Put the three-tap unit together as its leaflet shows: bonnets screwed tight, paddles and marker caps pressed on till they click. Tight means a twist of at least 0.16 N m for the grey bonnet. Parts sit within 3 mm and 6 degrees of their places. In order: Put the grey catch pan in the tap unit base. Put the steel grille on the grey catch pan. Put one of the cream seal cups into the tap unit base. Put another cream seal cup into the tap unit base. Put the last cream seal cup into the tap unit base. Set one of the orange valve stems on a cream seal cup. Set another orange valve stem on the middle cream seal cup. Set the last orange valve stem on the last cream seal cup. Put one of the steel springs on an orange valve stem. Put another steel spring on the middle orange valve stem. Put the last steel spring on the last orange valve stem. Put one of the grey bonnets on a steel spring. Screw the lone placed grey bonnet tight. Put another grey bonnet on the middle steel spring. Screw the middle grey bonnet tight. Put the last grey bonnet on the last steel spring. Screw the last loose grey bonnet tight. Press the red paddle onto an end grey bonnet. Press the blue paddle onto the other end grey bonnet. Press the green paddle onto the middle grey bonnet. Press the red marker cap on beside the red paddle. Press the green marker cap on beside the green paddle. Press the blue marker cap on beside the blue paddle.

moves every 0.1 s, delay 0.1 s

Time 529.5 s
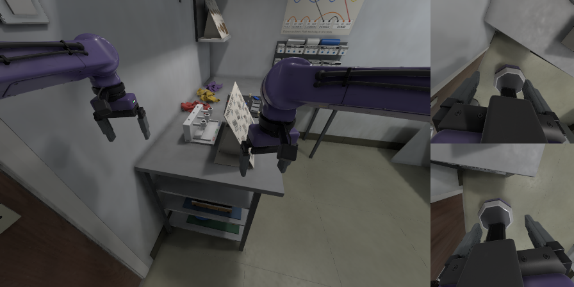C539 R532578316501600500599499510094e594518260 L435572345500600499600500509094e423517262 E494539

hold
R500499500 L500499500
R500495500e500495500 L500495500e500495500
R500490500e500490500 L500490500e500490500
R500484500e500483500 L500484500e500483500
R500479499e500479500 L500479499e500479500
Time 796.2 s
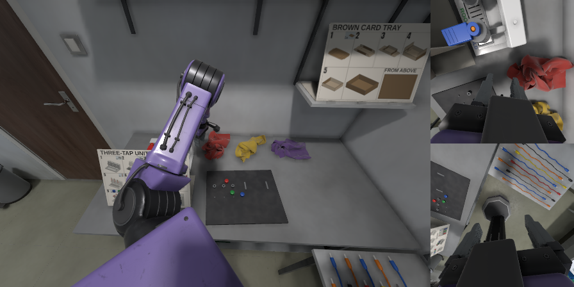C546 R593576246500600499559499419094e576516164 L485656399489599504535500594040e502544336 E553545

L551524455501453504500
L546525450500454504500
L543528446499456504500
L538533445498458504500
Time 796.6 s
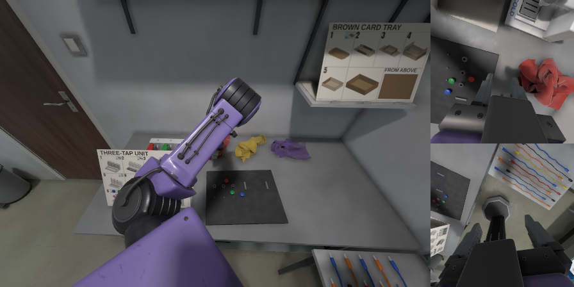C546 R593576246500600499559499419094e576516163 L502664385484599498484500599040e515550328 E553545

L533536446498462503500
L524537457498471502500
L515533470499481501500
L507522484499490500500
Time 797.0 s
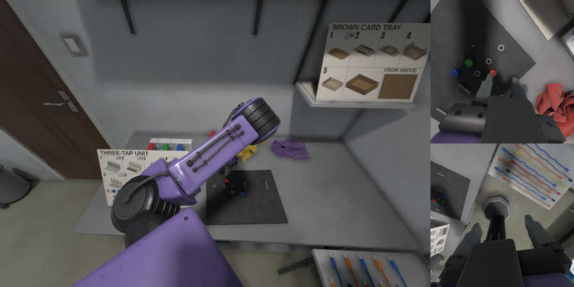C546 R593576246500600499559499419094e576516164 L514677366483598488441500581040e525557321 E553545

hold
L501502499
L500499500500500500500
L500499500
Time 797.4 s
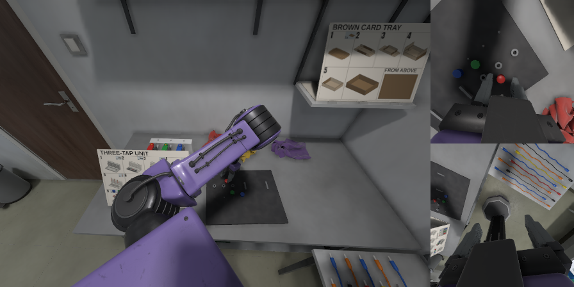C546 R593576246500600499559499419094e577516163 L516682362484598485434500575040e526561321 E553545

hold
L500502500
L499511500
L499521499
L499525499e502522503
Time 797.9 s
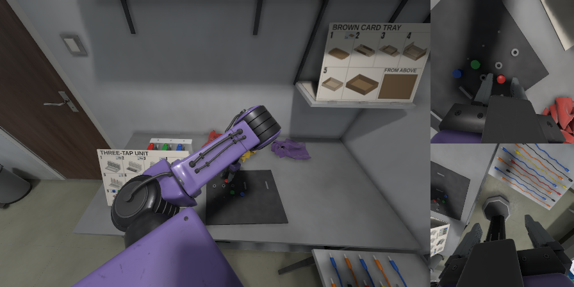C546 R593576246500600500559499419094e576516164 L516683362483598485434500575040e526562321 E553545

L500522500e502519501
L500515500e501513501
L500509499
hold
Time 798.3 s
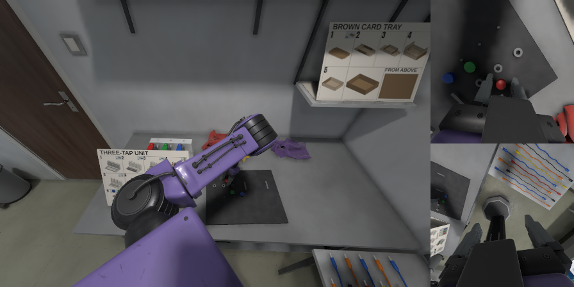C546 R593576246500600499559499419094e576516163 L516691361483597485434500575040e526568322 E553545

hold
hold
L500500500500500500473
hold
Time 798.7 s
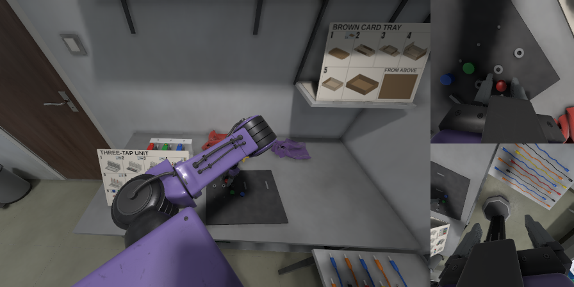C546 R593576246500600499559499419094e576516163 L516692361483597485434500575040e526569323 E553545

hold
hold
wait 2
L498485502500501500500
L495470505500503500500
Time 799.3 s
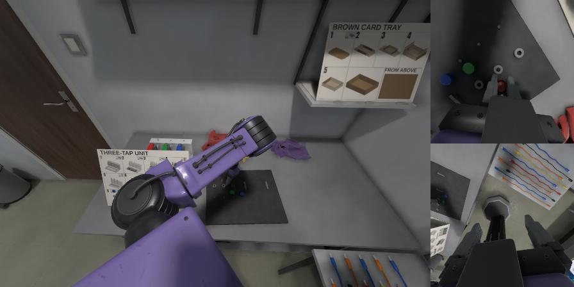C546 R593576246500600499559499419094e576516163 L516692361483597485434500575021e526569323 E553545

L488453516500509500500
L479445527500516500500
L469447540500523500500
L460455548499528501500
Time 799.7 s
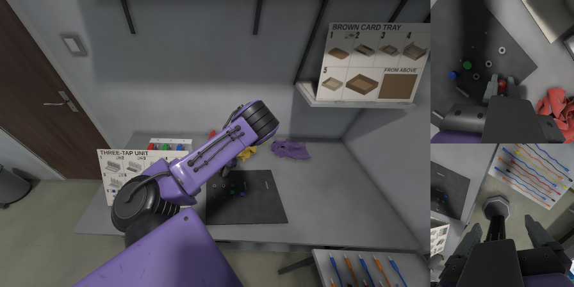C546 R593576246500600500559499419094e576516164 L509673370482598489448500586021e523555323 E553545

L454466553499531501500
L451472554500533501500
L448478552500535501500e472494523
L445481549501536501500
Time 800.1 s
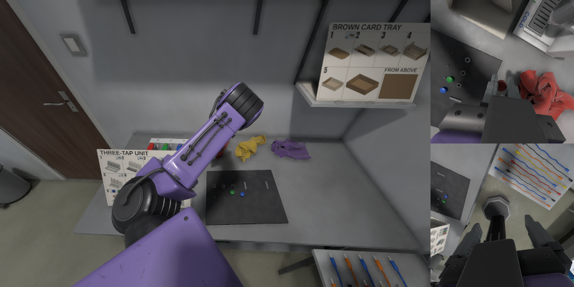C546 R593576246500600499559499419094e576516163 L495663387478598495481501598021e515551329 E553545

L441486546500537501500
L438490544501538500500
L435492541501538500500
L433494537501538501500
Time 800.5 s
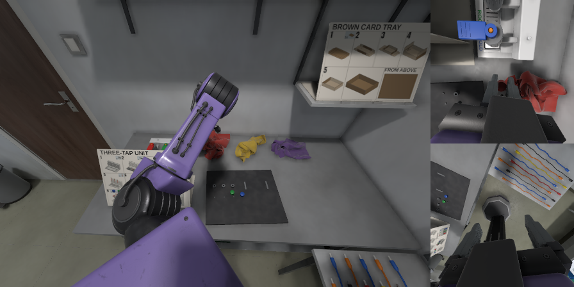C546 R593576246500600500559500419094e576516163 L473658404478597505527501596021e502549339 E553545

L431495532501538501500
L429497527501538501500
L429499523501537500500
L429501519501536500500
